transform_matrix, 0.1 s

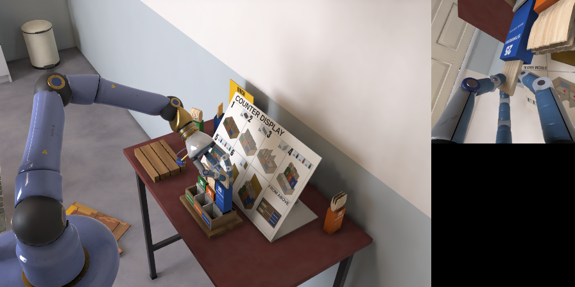R 541 -98 991, 6 -83 -56, 99 -1 11, 10, tips 0 -3 144, 13 12 148, -13 11 148. Base. Camera -109 -731 1812, 55 57 -61, 72 -69 1
matrix: 0.099 0.993 0.057 0.541 0.562 -0.008 -0.827 -0.098 -0.822 0.114 -0.559 0.991; gripper: 0.010; thumb: 0.000 -0.003 0.144; index: 0.013 0.012 0.148; middle: -0.013 0.011 0.148
base: 0.000 0.000 0.000

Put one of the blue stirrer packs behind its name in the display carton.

matrix: 0.099 0.993 0.058 0.539 0.562 -0.007 -0.827 -0.093 -0.821 0.115 -0.559 0.985; gripper: 0.008; thumb: 0.000 0.018 0.128; index: 0.004 -0.007 0.140; middle: -0.004 -0.007 0.140
